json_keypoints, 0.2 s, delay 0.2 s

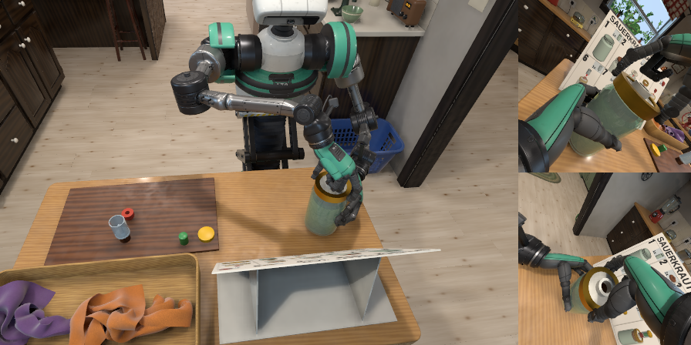R 585 44 172, 0 0 -100, 70 71 0, 91, tips 15 -7 124, 23 99 125, 6 98 125, -9 40 66, -21 39 59. L 583 50 89, 28 -94 -20, -96 -29 -1, 94, tips 15 9 124, 21 -101 126, 5 -99 126, -12 -99 123, -28 -94 107. Base. Camera 1069 -250 760, -67 14 -73, 15 99 5
{"right": {"points": [585.6, 44.6, 291.8, 546.2, 5.1, 172.0, 624.1, 83.5, 171.5], "thumb": [15.2, -7.4, 123.8], "index": [23.2, 98.6, 125.0], "middle": [5.9, 97.6, 125.1], "ring": [-9.5, 40.1, 65.9], "little": [-21.4, 39.0, 59.3]}, "left": {"points": [549.5, 162.5, 113.7, 528.6, 33.6, 88.9, 638.2, 66.4, 89.8], "thumb": [14.7, 9.2, 123.9], "index": [20.9, -101.2, 125.5], "middle": [4.5, -99.2, 126.0], "ring": [-12.3, -98.7, 122.6], "little": [-27.9, -94.1, 107.4]}, "base": [0.0, 0.0, 0.000]}

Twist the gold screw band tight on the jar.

{"right": {"points": [585.8, 43.8, 290.9, 541.2, 31.8, 171.1, 628.9, 56.1, 170.6], "thumb": [16.6, 28.1, 125.1], "index": [22.8, 80.0, 127.1], "middle": [6.1, 82.5, 125.0], "ring": [-9.5, 40.1, 62.9], "little": [-20.4, 39.0, 56.3]}, "left": {"points": [549.4, 162.0, 113.6, 535.9, 35.2, 88.8, 631.2, 64.0, 89.5], "thumb": [15.7, -18.8, 127.9], "index": [20.3, -89.5, 128.3], "middle": [3.5, -83.2, 126.0], "ring": [-12.3, -94.4, 123.3], "little": [-27.9, -94.1, 107.6]}, "base": [0.1, 0.2, 0.000]}
